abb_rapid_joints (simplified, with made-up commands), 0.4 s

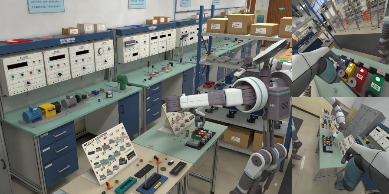R joints 108 74 -96 97 125 -72 -62, 598 -401 384, 0 0 -100, 17 99 0, 22, tips 24 29 133, 25 88 135, 9 54 92. L joints 84 52 -100 107 105 -45 -54, 535 114 111, 0 0 -100, 11 99 0, 1, tips 3 -42 153, 41 -71 154, 9 -55 87. Torso joints 558. Base. Camera -1105 1653 1169, 81 -49 -34, -52 -86 0
T_ROB_R: MoveAbsJ [108.0,73.9,-96.4,97.4,124.8,-71.9,-61.7], v10, fine, tool0;
T_ROB_R: g_MoveTo 21.6;
T_ROB_R: Set_thumb [24.5,29.1,132.9];
T_ROB_R: Set_index [25.1,87.6,134.6];
T_ROB_R: Set_middle [8.7,54.5,92.5];
T_ROB_L: MoveAbsJ [84.2,51.8,-100.3,107.2,104.7,-45.3,-54.2], v10, fine, tool0;
T_ROB_L: g_MoveTo 0.6;
T_ROB_L: Set_thumb [3.2,-41.9,152.9];
T_ROB_L: Set_index [40.9,-70.6,154.5];
T_ROB_L: Set_middle [8.6,-55.2,87.4];
Set_torso [557.8];
Set_base [0.0,0.0,0.0];

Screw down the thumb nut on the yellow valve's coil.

T_ROB_R: g_MoveTo 21.9;
T_ROB_R: Set_thumb [24.5,29.0,132.8];
T_ROB_R: Set_index [25.0,87.6,134.5];
T_ROB_R: Set_middle [8.7,53.8,92.2];
T_ROB_L: g_MoveTo 15.4;
T_ROB_L: Set_thumb [21.5,-32.6,153.1];
T_ROB_L: Set_index [23.9,-80.1,154.7];
T_ROB_L: Set_middle [8.6,-55.3,86.7];
